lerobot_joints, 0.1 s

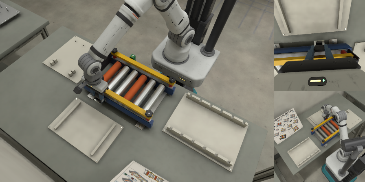R joints 16 29 96 0 55 -17, 591 -150 912, 0 0 -100, 2 -100 0, 33. Torso joints 416. Base. Camera 911 269 1722, -46 -29 -84, -56 83 2
{"j1.pos": 15.9, "j2.pos": 29.1, "j3.pos": 96.1, "j4.pos": 0.3, "j5.pos": 54.7, "j6.pos": -17.4, "grip.pos": 30, "t1.pos": 416.3, "forward.pos": 0.0, "left.pos": 0.0, "turn_left.pos": 0.0}

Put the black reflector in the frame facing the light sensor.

{"j1.pos": 15.9, "j2.pos": 29.9, "j3.pos": 96.3, "j4.pos": 0.3, "j5.pos": 53.8, "j6.pos": -17.4, "grip.pos": 21, "t1.pos": 416.0, "forward.pos": 0.0, "left.pos": 0.0, "turn_left.pos": 0.0}
